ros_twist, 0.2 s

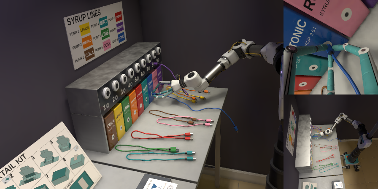R 790 -276 939, 91 3 -41, -41 -2 -91, 11, tips 0 -15 197, 8 5 198, -9 6 198. Base. Camera 143 1255 1681, 40 -82 -41, -91 -39 -10

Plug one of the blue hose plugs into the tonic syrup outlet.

twist: {linear: {x: 0.023, y: -0.005, z: 0.000}, angular: {x: 0.00, y: 0.00, z: 0.00}}
gripper: {position: 0.038}
thumb: {thumb_x: 0.000, thumb_y: 0.031, thumb_z: -0.014}
index: {index_x: -0.038, index_y: -0.023, index_z: -0.033}
middle: {middle_x: 0.036, middle_y: -0.028, middle_z: -0.032}
cmd_vel: {linear: {x: 0.000, y: 0.000}, angular: {z: 0.00}}
